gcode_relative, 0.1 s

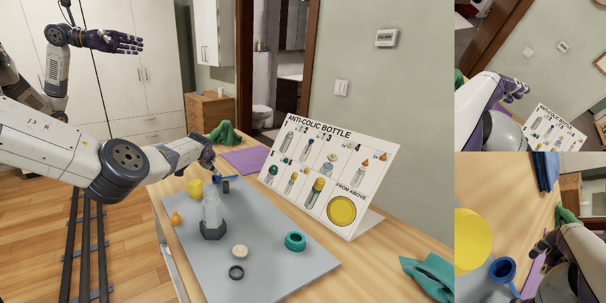R 666 92 77, 60 5 -80, -8 100 0, 38, tips 15 11 125, 15 83 125, 6 44 75, -9 40 66, -22 39 59. L 447 274 544, 53 -82 -22, -84 -54 0, 96, tips 15 12 123, 21 -106 124, 4 -106 125, -13 -107 122, -28 -104 102. Base. Camera 341 -683 525, 41 82 -40, 89 -46 -3

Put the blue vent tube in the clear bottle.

T1 G91 G1 X-0.3 Y2.0 Z-5.5 A0.0 B0.0 C0.0 S37.7
